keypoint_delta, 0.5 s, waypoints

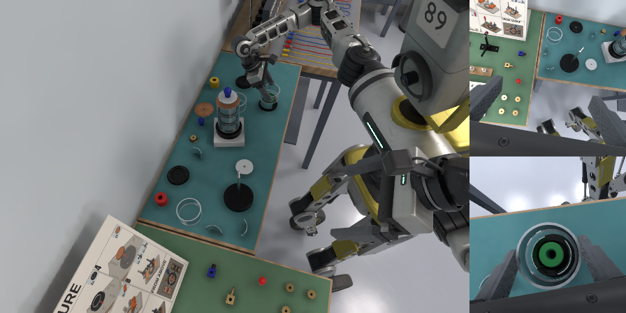R 129 784 805, 53 84 -9, -18 0 -98, 75. L 181 441 199, -56 80 21, 35 0 94, 110. Base. Camera 867, 0 84 54, 100 1 0

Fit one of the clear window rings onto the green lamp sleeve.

R500512501498500489501500510 L500500500500501500501501499 B500500500
